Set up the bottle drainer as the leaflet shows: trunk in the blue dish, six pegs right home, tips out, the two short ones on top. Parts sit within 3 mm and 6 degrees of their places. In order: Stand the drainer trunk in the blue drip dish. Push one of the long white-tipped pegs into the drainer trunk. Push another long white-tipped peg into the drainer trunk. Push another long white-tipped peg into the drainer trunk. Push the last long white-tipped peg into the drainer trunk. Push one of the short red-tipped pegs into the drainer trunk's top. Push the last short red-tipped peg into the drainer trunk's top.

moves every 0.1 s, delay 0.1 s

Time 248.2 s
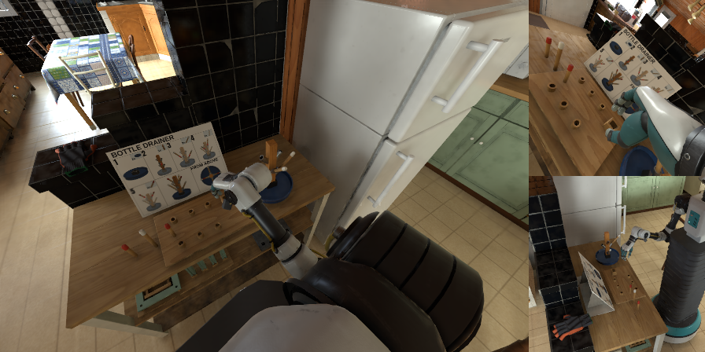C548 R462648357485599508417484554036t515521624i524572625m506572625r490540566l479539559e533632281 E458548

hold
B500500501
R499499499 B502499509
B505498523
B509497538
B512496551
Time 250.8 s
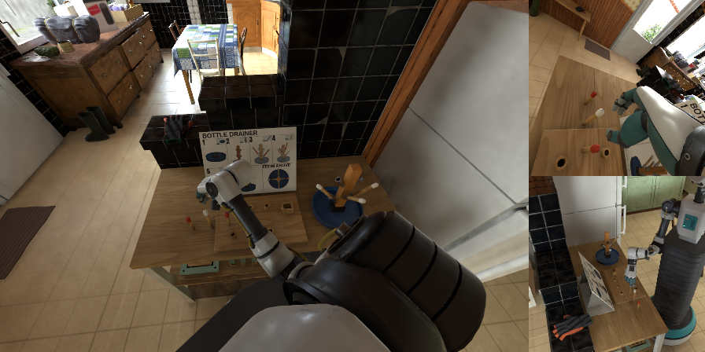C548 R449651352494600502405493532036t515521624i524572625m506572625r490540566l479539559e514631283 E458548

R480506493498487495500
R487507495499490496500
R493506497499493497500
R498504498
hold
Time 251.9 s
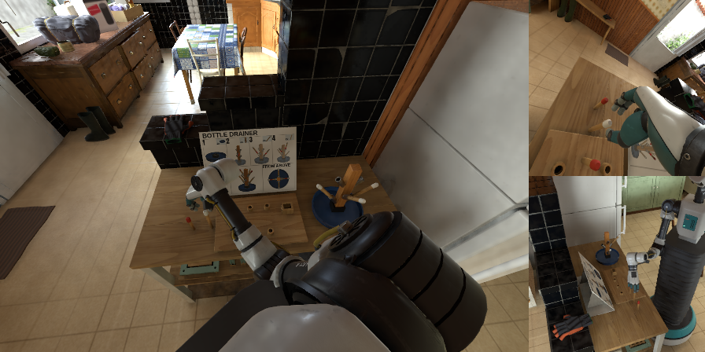C548 R443657350500600499401500516031t516524624i524570625m506570625r490540566l479539559e508629284 E458548

R500522499501500500500t499504500i500495500m500495500
R500515499t500504500i500495500m500495500
R500508499t500504500i500495500m500495500
Rt500504500i500495500m500495500
Rt500504500i500495500m500495500
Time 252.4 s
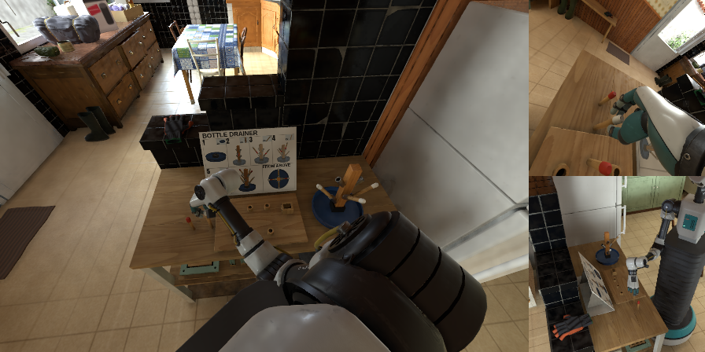C548 R443666350500600500401500516017t515530624i524562625m506562625r490540566l479539559e509629283 E458548

Rt500505500i500495500m500495500
Rt500505500i500495500m500495500
Rt500505500i500494500m500495500
R500496499t500502499i500499499m500499499
R500487501500501499500t501507497i499498498m500498498r500500499
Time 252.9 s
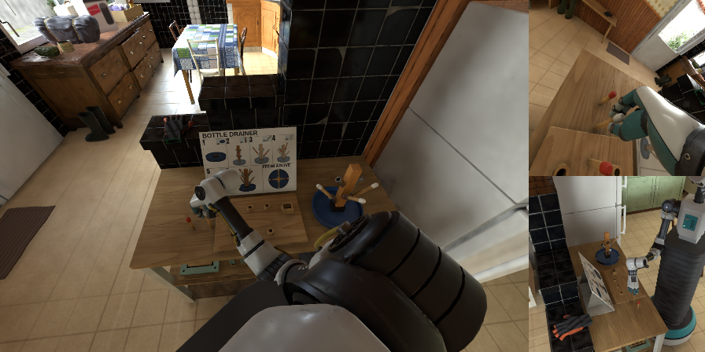C548 R443666350500600500401500516007t515534625i524556626m506556626r490540566l479539559e509629283 E458548

R501475506499503499500t501512496i499497498m500496497r500500497l500500497
R506463515497508497500t501512496i499495498m500495497l501500497
R514458525495511493500r500500497
R525462533494513490500i498494498r500500497l501501498
R533472536493513487500l500500498
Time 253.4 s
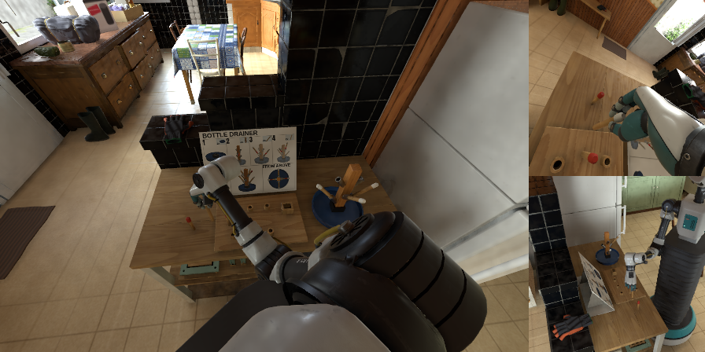C548 R447651358506600495404507527006t516536624i524556625m506557625r490540563l479539556e508625295 E458548

R540481536492513486500r500500497l500500498
R543485535492513486500l500500498
R546488533493513486500r500501497l500501498
R547489530493513487500
R549488528493513487500
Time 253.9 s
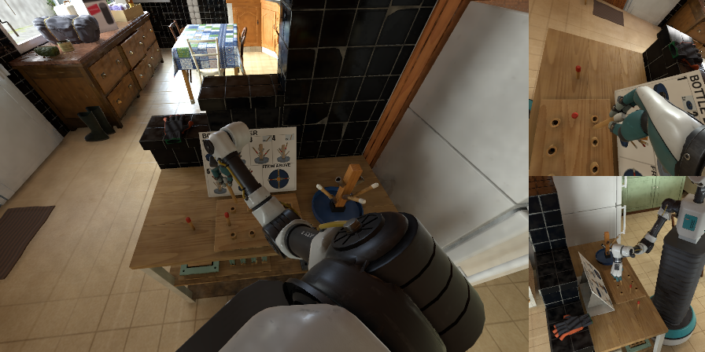C548 R469644375526594479417533545006t515536624i524557625m506557625r490541558l479540553e515616313 E458548

R550488526493513488500r500501498l500501499
R551488525494513489500
R552488524494513490500
R553488523494514491500t500510497r500501499l500501499
R554487522494514492500
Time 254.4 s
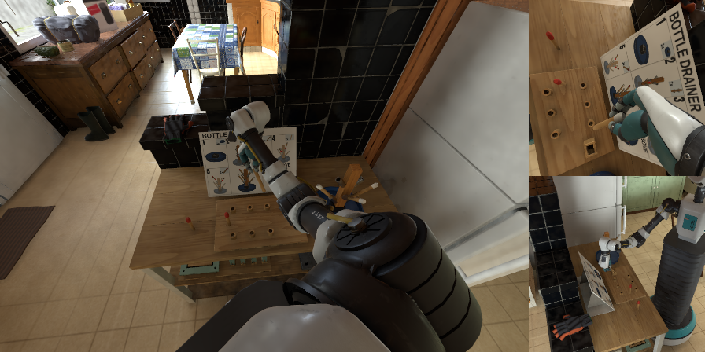C548 R495638387536585460437553557006t515536624i524556625m506557625r490542556l478541551e525606326 E458548

R555488519495514493500
R556489518495514494500
R557489516496514496500
R558490515497514497500
R559491513498514497500
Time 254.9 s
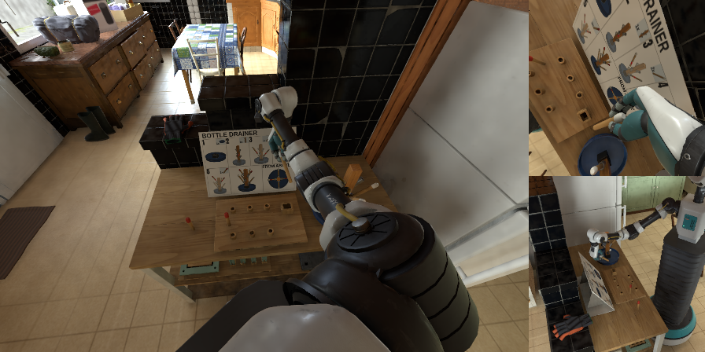C548 R522634396532577444458564564006t515536624i524556625m506556625r490542556l478542551e537595334 E458548

R559492512498515498500
R559493510500515499500
R558494508501514500500
R559495504502514500500
R560494502502514501500
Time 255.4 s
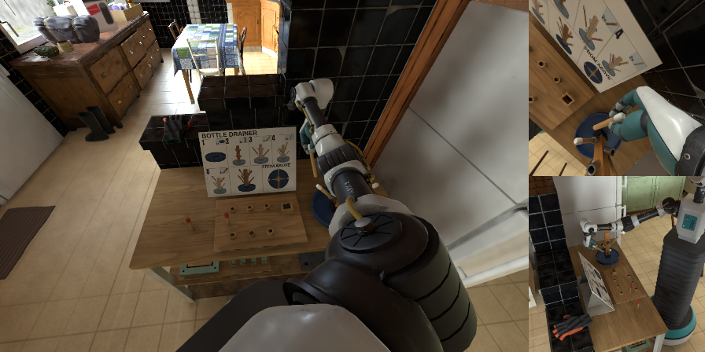C548 R551631402518575436476566571006t515536624i523556625m506556625r490542556l478542551e549585337 E458548

R558494499503514501500
R551495497503512501500
R539496496503509500500
R524497495502506501500
R510498495502503500500
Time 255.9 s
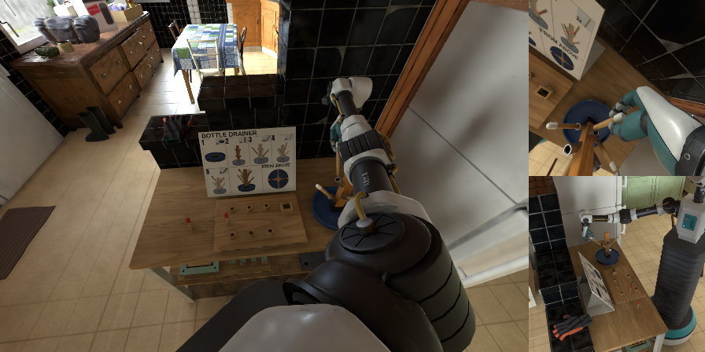C548 R575630403503578437490563577006t515536624i523556625m506556625r490542556l478542551e557577337 E458548

hold
hold
hold
hold
R499500493499500500500
R500502491498501501500
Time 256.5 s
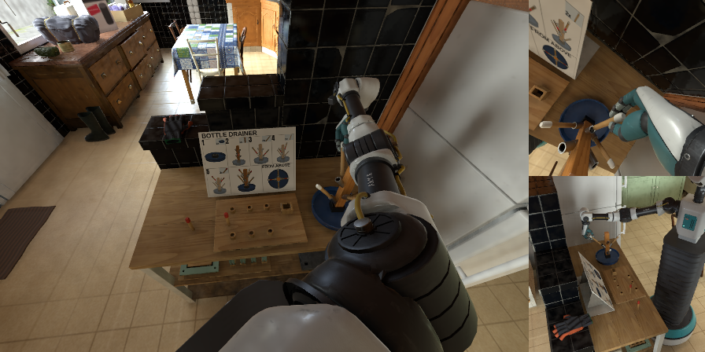C548 R577630403502579438491562578006t515536624i523556625m506556625r490542556l478542551e560578336 E458548

R500501491
R499499494499500500500
hold
hold
hold
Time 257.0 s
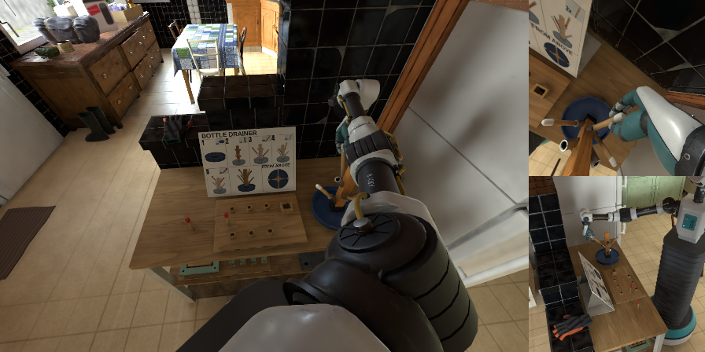C548 R577631402502577436491564577006t515536624i523556625m506556625r490542556l478542551e560578336 E458548

hold
R498500495
R498502494
R500504492
R500506490501501500500
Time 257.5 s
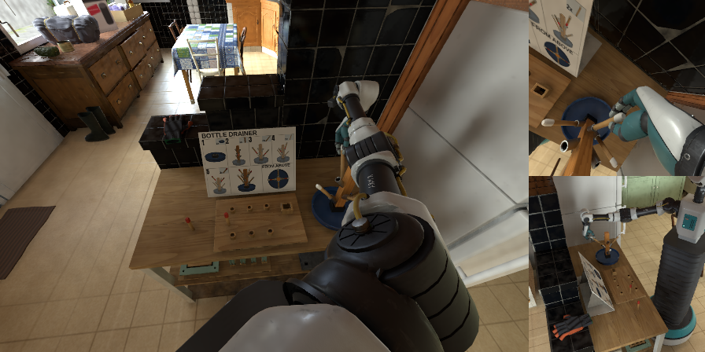C548 R577632401502577436491564577006t515536624i523556625m506556625r490542556l478542551e562579335 E458548

R500508487
R500510485501501501500
R501509485
R500508487
R499504491
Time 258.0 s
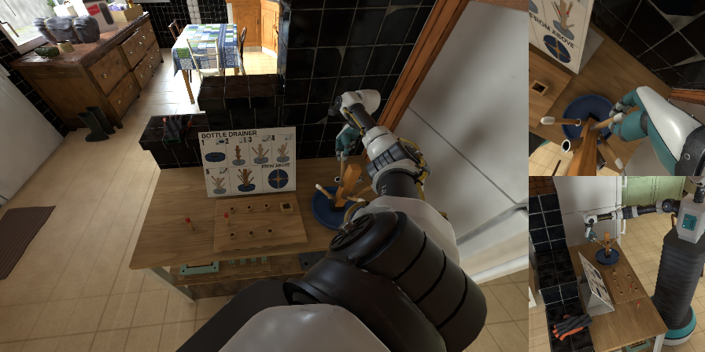C548 R577638396501578437492563577006t515536624i523556625m506556625r490542556l478542551e574580327 E458548

hold
hold
hold
R499499497t500508498i500496499m500496499
R499498498t500503500i500499500m500499500
Rt500499500i500501500m500501500
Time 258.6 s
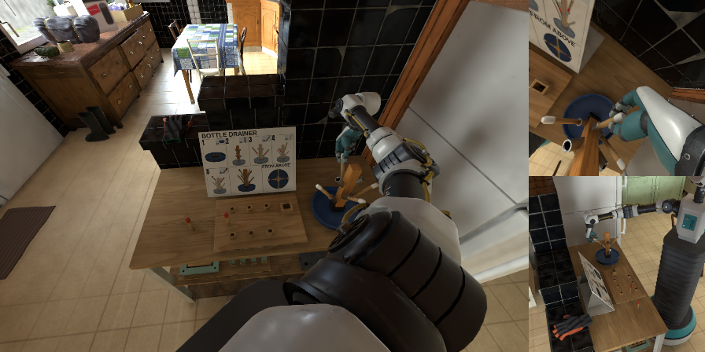C548 R577638395501578437492563577006t515536624i524556625m507557625r490542556l478542551e575580326 E458548

R499497498t500497500i500503500m500503500
R499495500t500495500i500505500m500505500
R499490503501500500500t500485500i500516500m500516500r500500503l500498503
R498483508505500500500t500488500i499513500m500513500r500499504l500499503
R496477512509499500500t500493500m500508500r500498507l501498505
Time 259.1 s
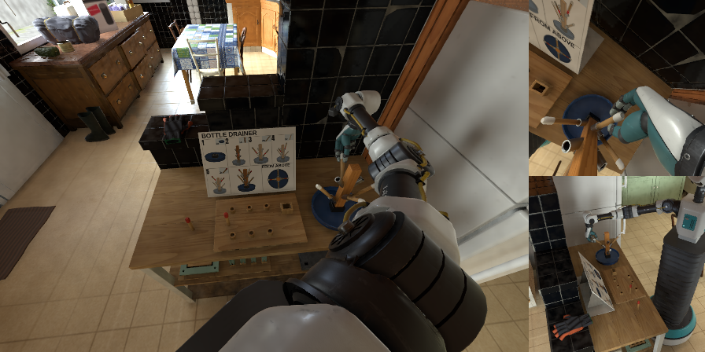C548 R577636397500578438491562578028t515525625i524568626m507568625r490542558l478541552e573579328 E458548

R483478510509495501500i500502500l500499503
R467485504506490503500r500500504
R452493497503486504500r500500502l500500502
R444498492501484505500r500500502
R442501488500482505500l501499503
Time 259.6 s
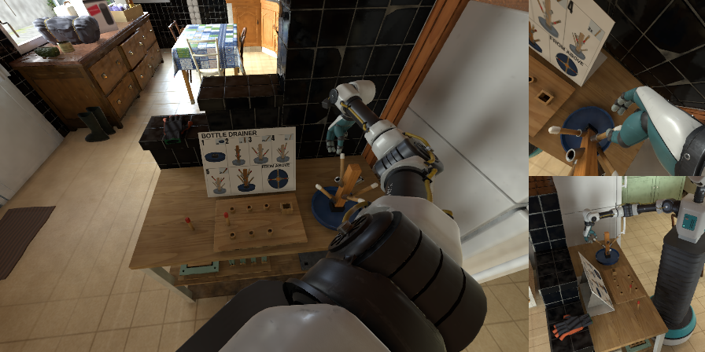C548 R563630401506584447477553582036t515521625i524572625m507572625r490540564l478540557e575579327 E458548

R443502486500482505500r500500501
R444502485501482505500
R444502484502482505500
R445503483503483506500
R445504481504483506500
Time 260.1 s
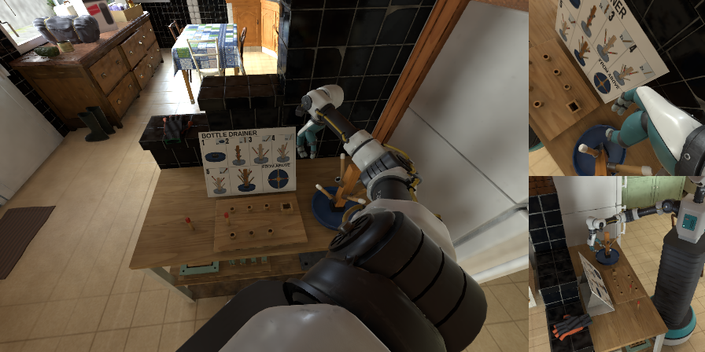C548 R536632395515586452449548571036t515521625i524572625m507572625r490540566l479539559e568589326 E458548

R446506479504483507500
R446507478504483507500
R447507478503483507500
R447506477503483507500
R448506477504484507500
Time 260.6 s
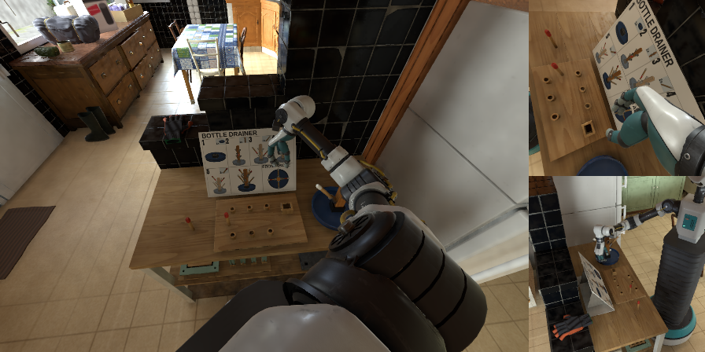C548 R507636384517591463423536553036t515521625i524572625m507572625r490540566l479539559e557602323 E458548

R448507476504484507500
R446507475503483507500
R447506475503483506500
R447506476503484506500
R448506476503484506500
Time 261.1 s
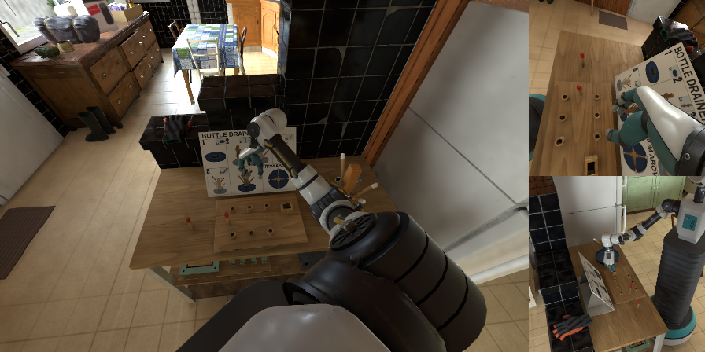C548 R483640374516595473409525533036t515521625i524572625m507572625r490540566l479539559e536614317 E458548

R448507476503483506500
R448508475503482506500
R449510476504482506500
R450512476504483507500
R451514477504483507500
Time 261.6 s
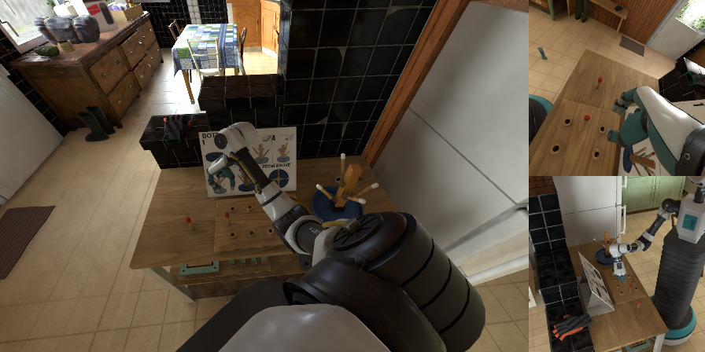C548 R458645363513598482401514505036t515521625i524572625m507572625r490540566l479539559e513619309 E458548

R452518478505483507500
R453522479506483507500
R456525479506484507500
R460527479506485506500
R464526480507487506500
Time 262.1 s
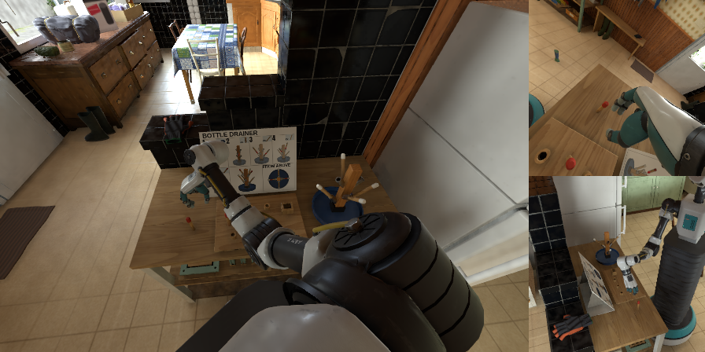C548 R435656354505600493403504477036t515521625i524572625m507572625r490540566l479539559e496618300 E458548

R473520483506490505500
R483513487504494504500
R492506493502497502500
hold
hold
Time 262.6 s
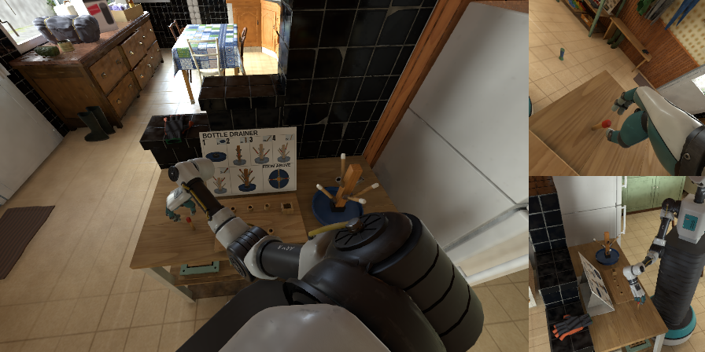C548 R425664348500600500406500465036t515521625i524572625m507572625r490540566l479539559e492618296 E458548

hold
hold
hold
R500498498
hold
R501498498
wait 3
R500510499t500506500i500495500m500496500
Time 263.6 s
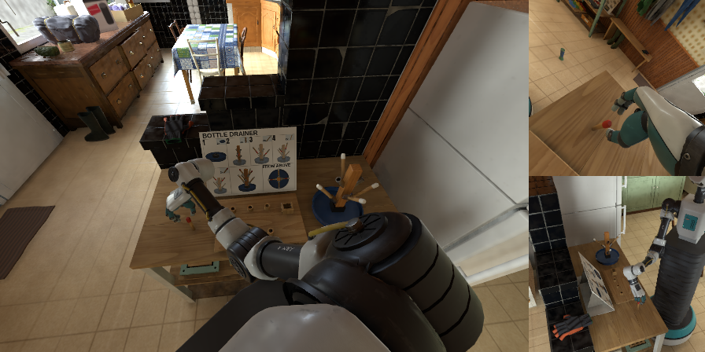C548 R425664348500600500406500465036t515521625i524572625m507572625r490540566l479539559e492618295 E458548

R501522499
R501527499t500505500i500494500m500496500
R501523499t500505500i500494500m500496500
R500514499t500505500i500494500m500496500
R500507498t500505500i500494500m500496500
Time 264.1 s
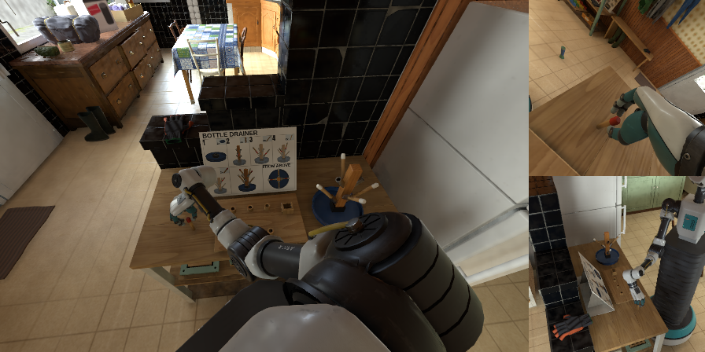C548 R425675348500600500406500465021t515529625i524564626m507566625r490540566l479539559e492618296 E458548

R500502499t500505500i500494500m500496500
Rt500505500i500494500m500496500
Rt500505500i500494500m500495500
Rt500505500i500494500m500495501
Rt500502499i500498499m500499500
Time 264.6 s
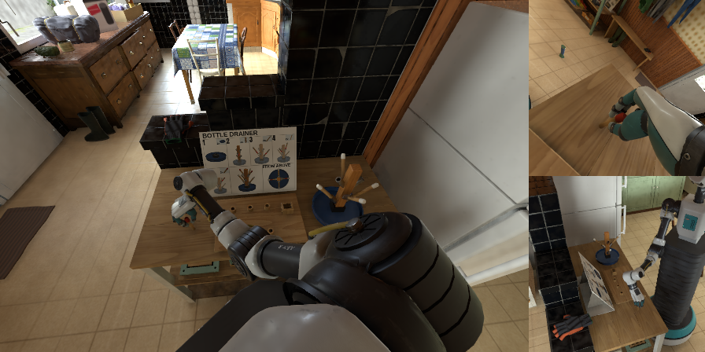C548 R425676348500600500406500465007t515535625i524555626m507560625r490540566l479539559e492618296 E458548

R500497499t500506497i499498498m500499498r500500499l500500499
R503488501500501499500t501511496i499497498m499496497r500500497l500500498
R508478505501502497500t501512496i499496498m499495497l501500497
R520473515502504495500t501507498i499497499m500496498r500500497
R531472524503507492500m500495498r500500497l501501497
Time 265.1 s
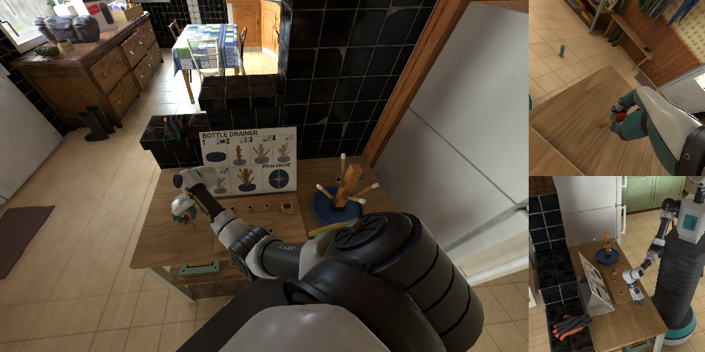C548 R427671350502600501406502467004t515538624i524553625m506561625r490540563l479539557e494619296 E458548

R538472529504508491500t500507498m500494498
R539473529504508491500i499497499r500500497l500500498
R540474529504507491500t500509497l500500498
R540474529505507490500r499501497l500500498
R541474529506508491500i499497499m500493497l500501498
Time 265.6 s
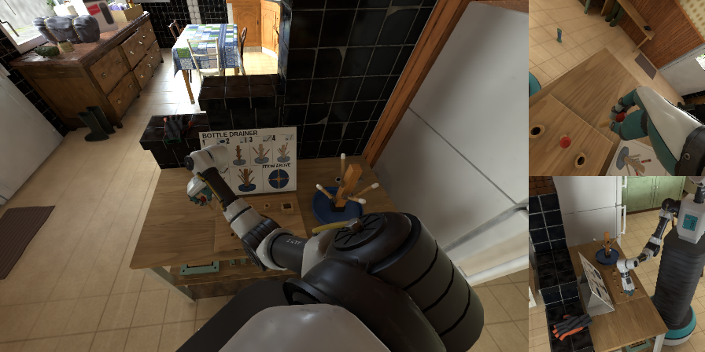C548 R447658365517598506404518480004t515538624i524553625m506561625r491540559l479539553e502618304 E458548

R540475527506508491500
R535480523506507493500
R527483518505505494500r500501499l500501499
R516490510503503497500
hold
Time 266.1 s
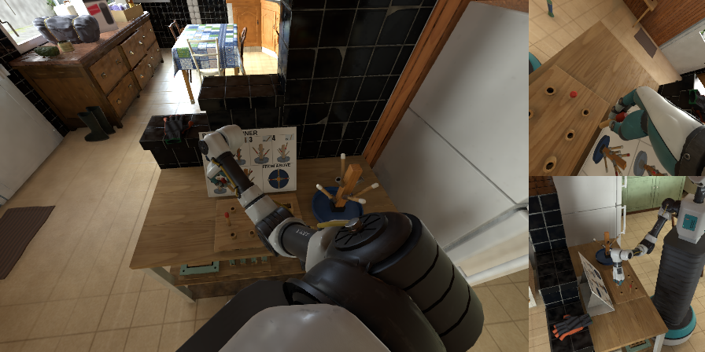C548 R464649377530595513405531493004t515538624i523553625m506561625r490542557l478541551e509617310 E458548

Rr500501499l500501500
R499499498500500499500
hold
hold
hold
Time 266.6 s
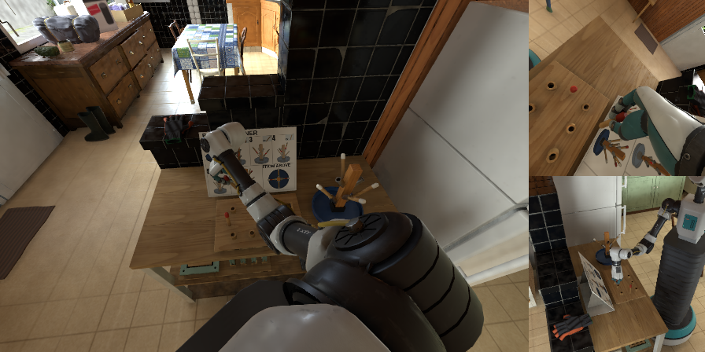C548 R465648378531594513405532494004t515538624i523553625m506561625r490543556l478542551e509617310 E458548

B496501497
B485503487
B470506474
B457509463
B449511456
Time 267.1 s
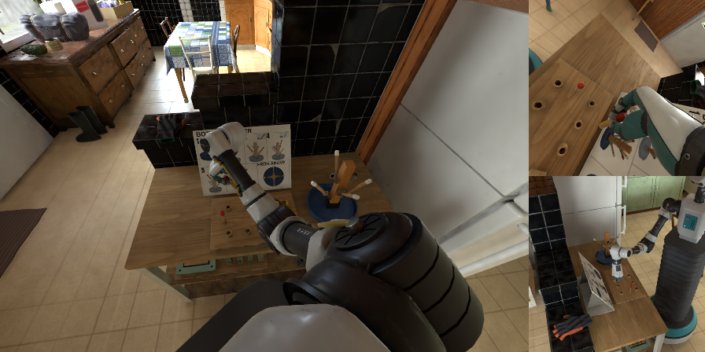C549 R466649375531594512406532494004t515538624i523553625m506561625r490543556l478542551e514618304 E458548

R501496496501500501500 B446512454
B451511458
B463508468
B477505479
Rt499509497i500498499
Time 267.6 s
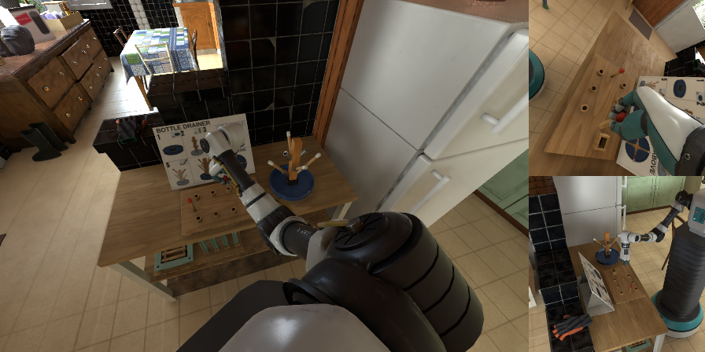C548 R463647379530594514405531494004t515538624i523553625m506561625r490543556l478542551e507617313 E458548

hold
hold
hold
hold
hold
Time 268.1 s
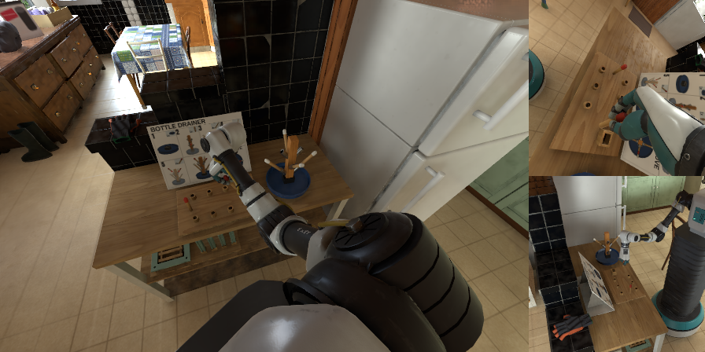C548 R465649377530594513405531494003t515538624i524553624m506561625r490543556l478542551e510617309 E458548

hold
hold
hold
Ri499499500m500492496
hold
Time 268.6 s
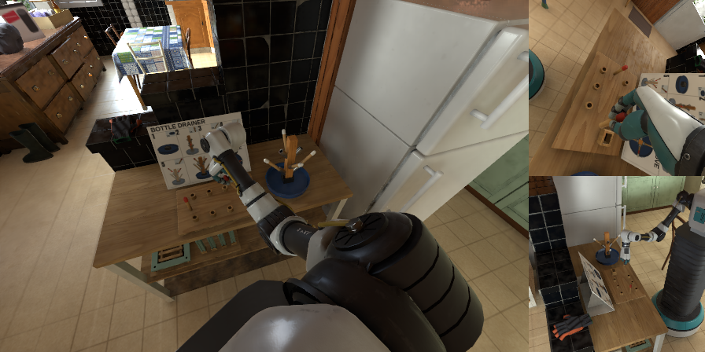C548 R464648378530594513405531494004t515538624i524553624m506561625r490543556l478542551e509617310 E458548

R504494501501501499500
R513486508503505497500
R523477516505508495500
R531470521507509494500
R537467523508509493500
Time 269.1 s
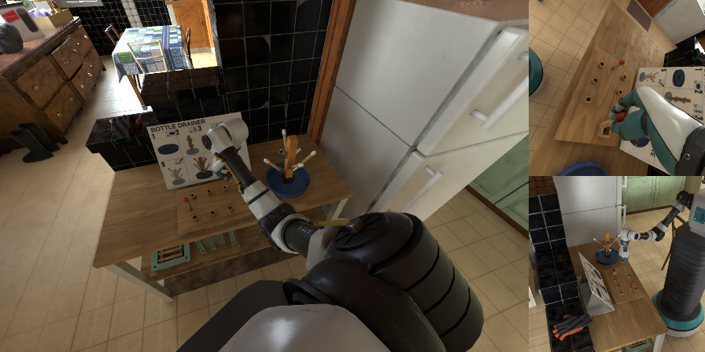C548 R471643382535592515407536502004t515538624i523553625m506560625r490543556l478542551e512615314 E458548

R539467525509509493500
R539469526508510493500
R540472529508510492500
R540477530508511492500
R538481530507511492500
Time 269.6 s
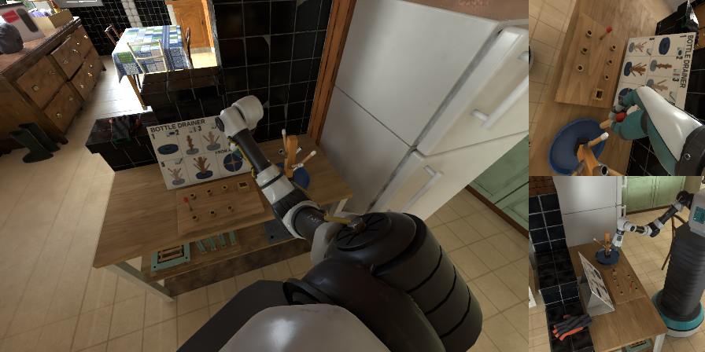C548 R491628396549585520414545523004t515538624i523553625m506560625r490543556l478542551e520610322 E458548

R532485526506510493500
R523490518505507495500
R514495509504504496500
R506498503
R501498500501501499500
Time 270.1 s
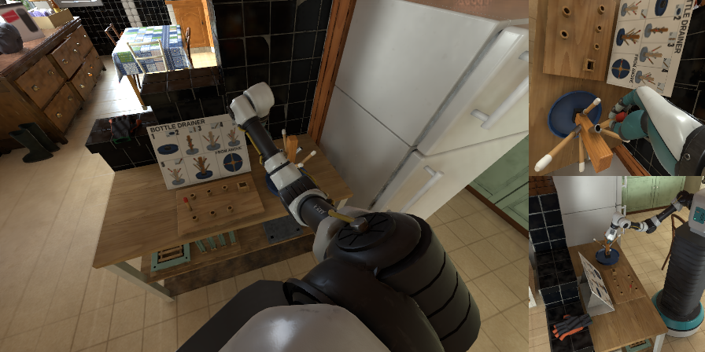C548 R504623406559578520422550538004t515538624i523553625m506560625r490543556l478542551e522606326 E458548

hold
R499498498
hold
R502501498499501499500
R503504499497503499500
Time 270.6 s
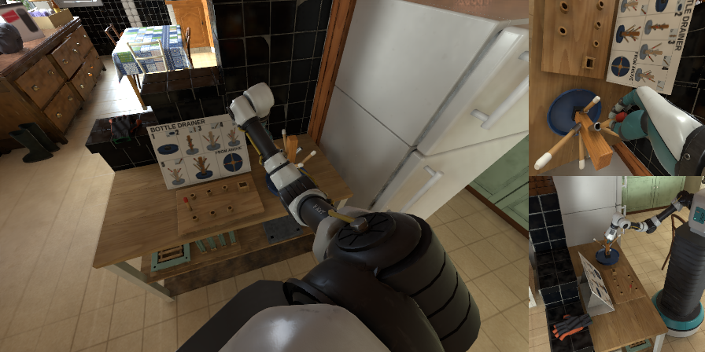C548 R504624407560578519423550538004t515538624i523553625m506560625r490543556l478542551e522606326 E458548

R502504499497503499500
hold
hold
hold
R504502499
R509507501
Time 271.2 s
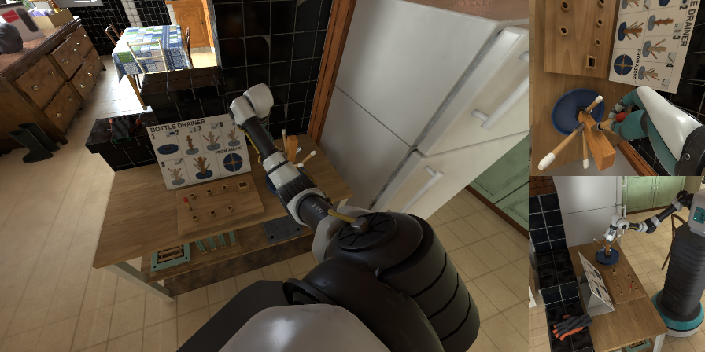C548 R505625407561578515424552539004t515538624i523553625m506560625r490543556l478542551e522605326 E458548

R512511501500500501500
R512511501
R511510500500500501500
R509507500500500501500
R505504499
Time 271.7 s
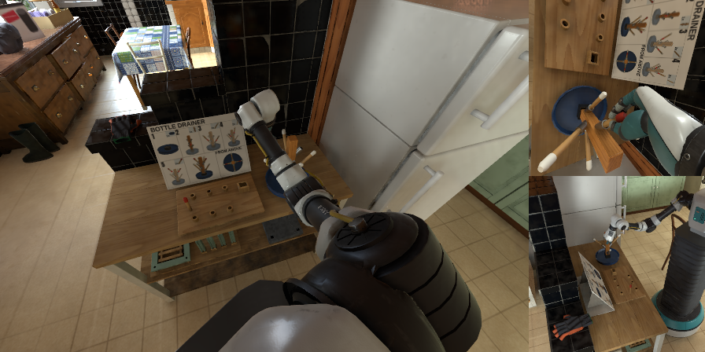C548 R510631408560578515424551539004t515538624i523553625m506560624r490543556l478542551e528607325 E458548

hold
hold
R500498499
hold
Rt499504499i500499500m500496499
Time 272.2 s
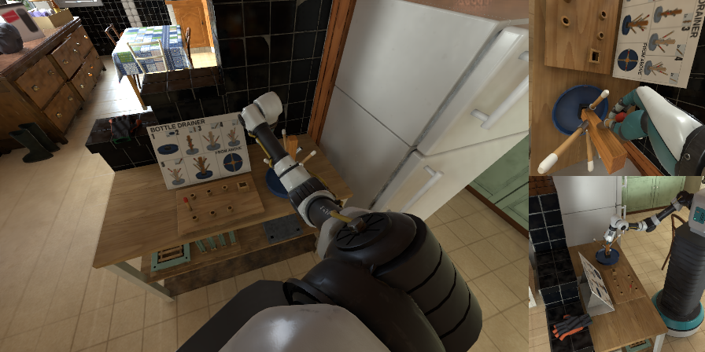C548 R511632408560579515423551539004t515538624i523553625m506560624r490543556l478542551e529607325 E458548

R499496498t500499500i500500501m500499500
Rt500498500i500502500m500502500
Rt500496500i500505500m500504500
R498496498t500490500i501515500m500511500r500499502l500499501
R496494498t500486500i500518500m500514500r500497503l501498505
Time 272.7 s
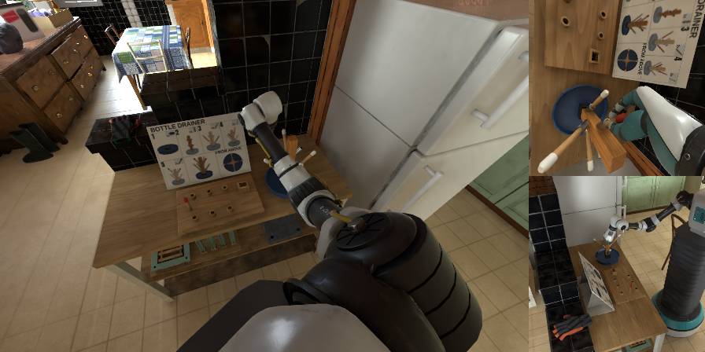C548 R510632408560579515423551539011t515534624i524557625m506564625r490543556l478542551e528607326 E458548

R492487497499500502500i500513500m500507500r500498506l500499503
R486480495498500507500m500501500r500499504l501498503
R476476491498500510500i500501500l501498503
R465479485497500511500r500500502
R455487480496499511500r500500502l500500502
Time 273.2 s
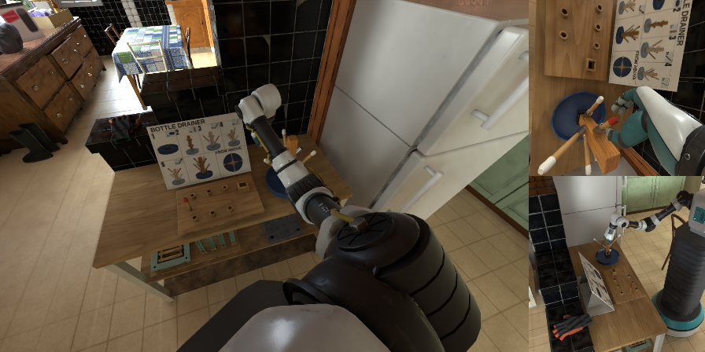C548 R503625406552584513419544538036t515521624i524572625m506573625r490540562l479539557e525605327 E458548

R450497477496499510500r500500502l500500502
R449506477496498508500r500500502
R449513478496497508500r500500502
R451517479496497508500l500501501
R452521480496497508500
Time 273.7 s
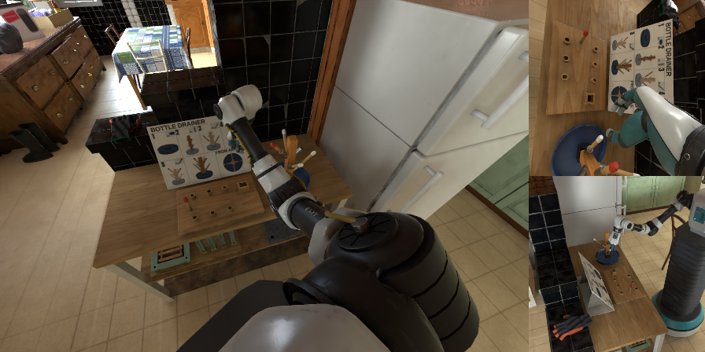C548 R478627395538592509411534532036t515521624i524572625m506573625r490540565l479538559e511608322 E458548

R452522480497497508500
R452522480497497508500
R452522479497497509500
R452521478498498509500
R451520477498499509500
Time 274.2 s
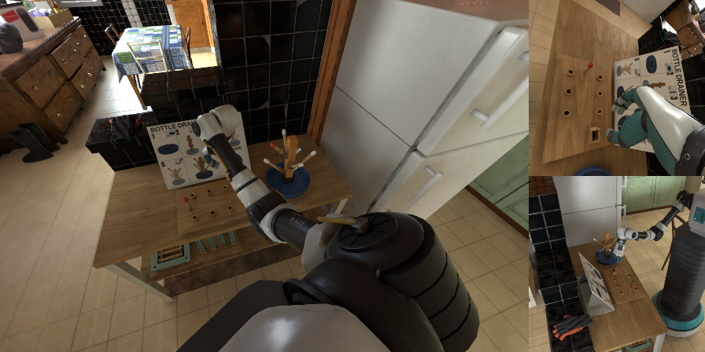C548 R453639386525597504406523526036t515521624i524572625m506573625r490540566l479539560e499611313 E458548

R451519477498499508500
R452519478498499508500
R453521478498499509500
R457524479498499510500
R463528480499499510500
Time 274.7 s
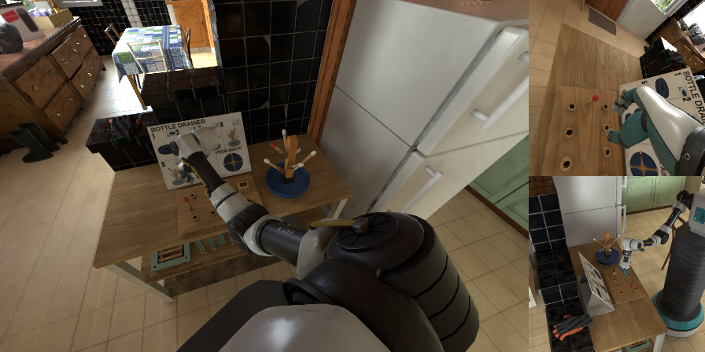C548 R429650375511599501403510524036t515521624i524572625m506573625r490540566l479539560e489611306 E458548

R472527483500499508500
R481522488500499506500
R490513492
R496505496
hold
